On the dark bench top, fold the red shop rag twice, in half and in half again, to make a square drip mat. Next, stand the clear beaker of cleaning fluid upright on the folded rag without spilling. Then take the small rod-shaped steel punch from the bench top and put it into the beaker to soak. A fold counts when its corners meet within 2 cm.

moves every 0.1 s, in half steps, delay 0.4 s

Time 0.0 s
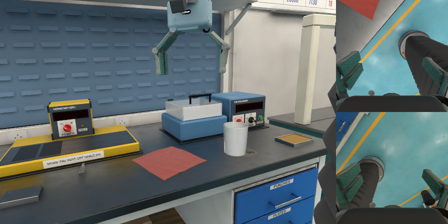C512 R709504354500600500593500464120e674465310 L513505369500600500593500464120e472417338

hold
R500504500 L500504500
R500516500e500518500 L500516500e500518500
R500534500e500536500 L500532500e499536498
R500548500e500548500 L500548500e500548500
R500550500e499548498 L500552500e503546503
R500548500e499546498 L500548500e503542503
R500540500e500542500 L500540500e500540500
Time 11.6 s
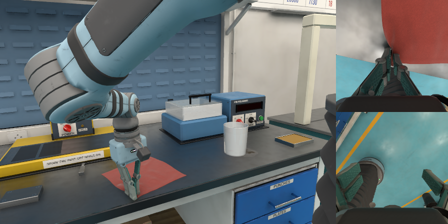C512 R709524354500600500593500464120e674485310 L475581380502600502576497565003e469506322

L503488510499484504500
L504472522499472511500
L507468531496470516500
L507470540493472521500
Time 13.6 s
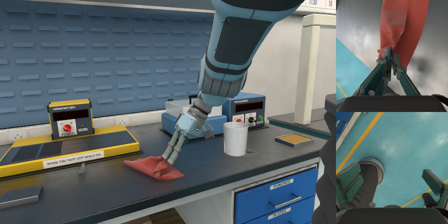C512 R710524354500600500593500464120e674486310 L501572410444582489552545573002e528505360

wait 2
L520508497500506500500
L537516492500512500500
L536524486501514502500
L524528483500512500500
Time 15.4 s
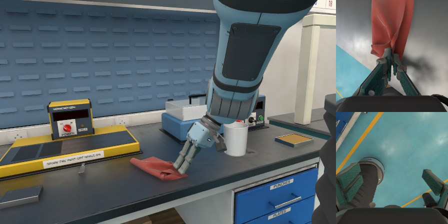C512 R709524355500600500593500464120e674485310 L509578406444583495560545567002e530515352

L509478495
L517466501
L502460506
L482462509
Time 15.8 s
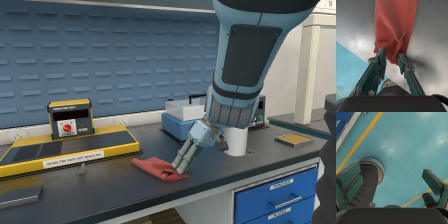C512 R709524354500600500593500464120e674485310 L509576404444582495560545566026e529519349

L483478507
L492492502
hold
hold
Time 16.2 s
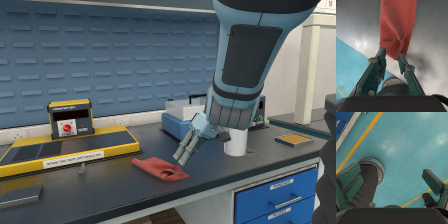C512 R710524354500600500593500464120e674485310 L510569404444582495560545566026e529519349

L496486501505488496503
L491474505509476493504
L489472505510470491500
L489476505509468489500
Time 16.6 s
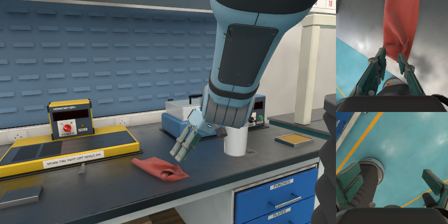C512 R709524355500600500593500464120e674485310 L509567405444582495560545566026e528518349

L487478506509468489500
L485480506510468491504
L485480506512468490500
L486480508512468490500
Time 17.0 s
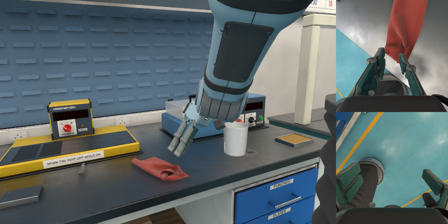C512 R709524354500600500593500464120e674485310 L507562406449586491549538579030e525516352

L484480509511468489500
L484482509509468489504
L482484509510468491500
L482484509512468490500
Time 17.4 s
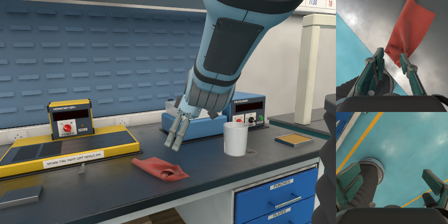C512 R709524355500600500593500464120e674485310 L504558407459590487531527591034e521511355

L484486509512470490500
L482488509512470490500
L482490509510470491500
L484490509509468489500
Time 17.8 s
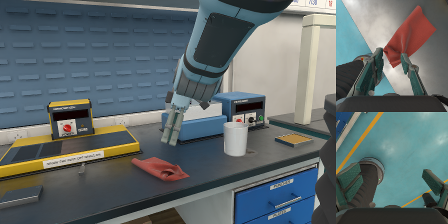C512 R709524355500600500593500464120e674485310 L500554409469594485509518598038e515506358

L484492509511468489500
L484494509512468490500
L485496506512470490500
L486498508512470490500
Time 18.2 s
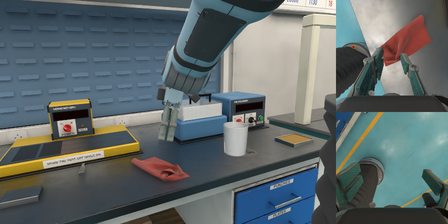C512 R709524354500600500593500464120e674485310 L497552411480597487486511598038e510503359

L486502508512468490500
L490504507512468490500
L489508505512470490500
L489512505510474491500
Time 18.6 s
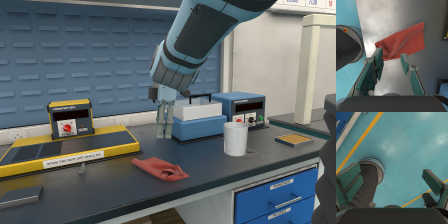C512 R709524355500600500593500464120e674485310 L493551413490599492463504593038e504501359

L493508504505484495500
hold
L500500500
hold
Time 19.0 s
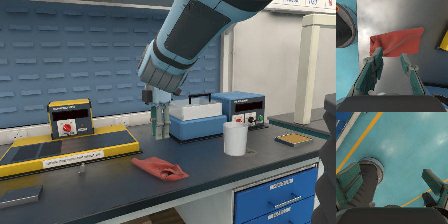C512 R709524355500600500593500464120e674485310 L491552415498600498443500582038e499501356

R500502500
R500510500e500512500 L499510498e497512497
R499526498e500528500 L500526500e498530499
R499542498e500544500 L500542500e498544499
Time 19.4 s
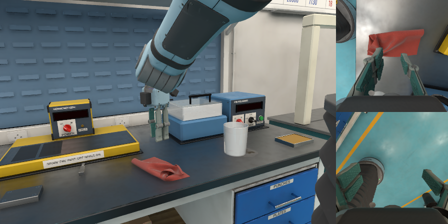C512 R709524355500600500593500464120e674485310 L490553415500600499439500579038e498501356

R500548500e500548500 L500548500e499548498
R501548502e500546500 L501548502e499546498
R500542500e500542500 L500542500e500544500
R499528498e501534502 L500530500e498538499
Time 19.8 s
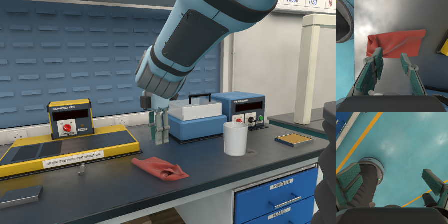C512 R709528354500600500593500464120e674488310 L490557415500600500439500579038e498504356

R499512498
hold
hold
hold
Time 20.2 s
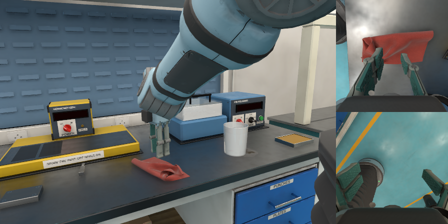C512 R709538355500600500593500464120e674499310 L490567415500600500439500579038e498514356

hold
L498508492499484498495
L496514485499468496489
R500500500 L493514483497464497500
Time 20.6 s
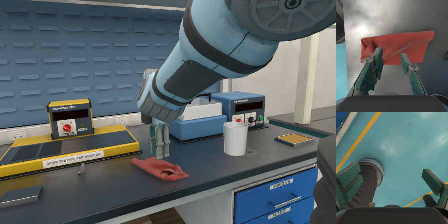C512 R709539354500600500593500464120e674501310 L490568415500600500439500579038e498516356

L493514483496464495493
L495514483496464495500
L495514483497464497493
L494514485497464497500
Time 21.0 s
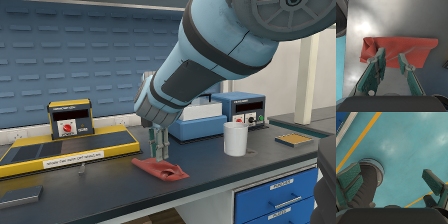C512 R709539354500600500593500464120e674501310 L490570413501600499428502569027e496517354

L494514485496466495500
L497522488499480496500
L499526496500494500500
L500524500
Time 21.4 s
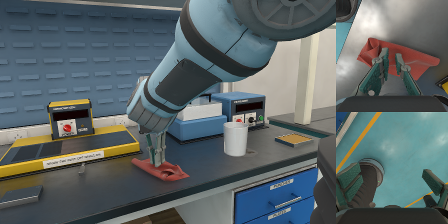C512 R709539354500600500593500464120e674501310 L488573410505600498412505547014e493519352

L500516500500500500500
L500510500
L502506499500500500515
L508504498501500504500
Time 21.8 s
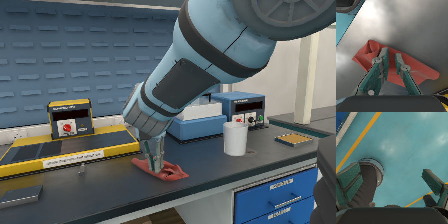C512 R709539354500600500593500464120e674501310 L488578408507600497407508535014e492520350

L513500494502500506527
L515502494501500504500
L517504493501500502520
L517504493501500502500
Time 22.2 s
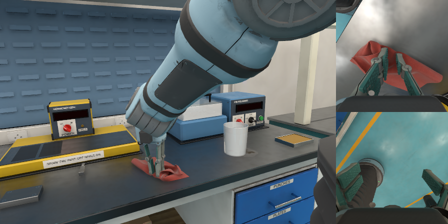C512 R709539354500600500593500464120e674501310 L488580408507600497407507535023e493521350

L517504493501500502521
L517504493
L517506493500500500522
L515506494
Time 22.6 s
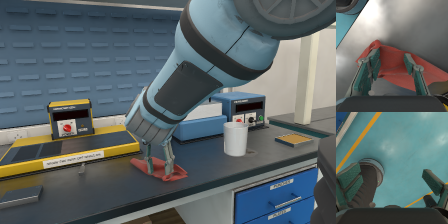C512 R709539354500600500593500464120e674501310 L492580407503600499406504535058e493524348

L515506494499500498522
L515508494
L515508494500500500500
L509506495501500502500
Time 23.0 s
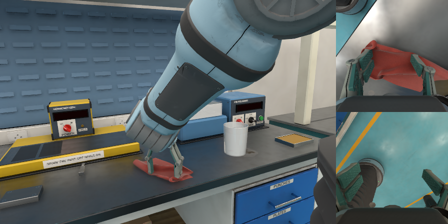C512 R709539354500600500593500464120e674501310 L495581405502600499406502535087e493526346

L504502499501500504500
L502488499
L498474501500504500490
L490472509500516500490
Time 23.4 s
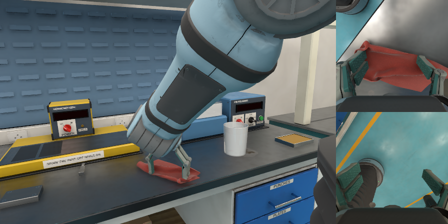C512 R709539354500600500593500464120e674501310 L498582404502600499406502535102e494528345

L484474519500528500470
L482474524500534500500
L480474524500536500473
L480474524501536502500
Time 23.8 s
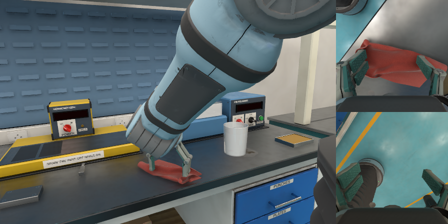C512 R709539354500600500593500464120e674501310 L498579404500600500407500538097e494528344

L480474524501536502477
L481474522502534501500
L483476521502532501500
L489486513501520502500
